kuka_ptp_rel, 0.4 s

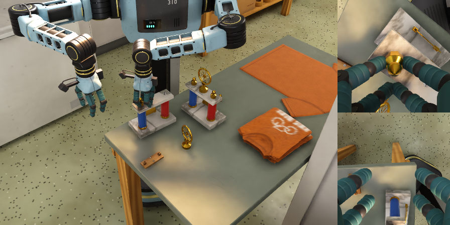R joints 102 67 -96 113 -84 92 16, 436 -281 240, 0 0 -100, -87 -49 0, 49, tips 19 -33 131, 19 33 131, -19 32 131, -19 -32 131. L joints 92 -1 -99 94 -89 80 -109, 348 -100 155, 0 0 -100, -91 41 0, 14, tips 19 16 130, 19 -15 130, -19 -6 130, -19 4 131. Torso joints 754. Base. Camera 1320 -154 985, -73 11 -67, 15 99 0

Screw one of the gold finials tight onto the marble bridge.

R: GRIP(49.9)
L: PTP_REL {A1 -0.25, A2 -0.54, A3 0.32, A4 -1.48, A5 0.21, A6 0.29, A7 -17.09}
L: GRIP(0.2)
